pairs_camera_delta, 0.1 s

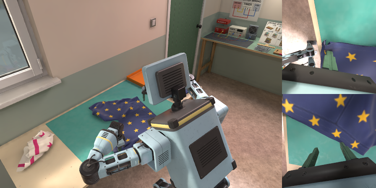R 66 52 1664, 2 81 58, -97 -13 22, 70. L -147 375 1319, 2 81 59, -46 -51 73, 0. Base. Camera 1091, -2 -81 -58

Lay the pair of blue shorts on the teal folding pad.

R: position x=+0 y=+0 z=+0 | L: position x=-2 y=+8 z=-9 rotation rx=-0.1 ry=+0.0 rz=+0.0 | base forward=+0 left=+0 turn_left=+0.0
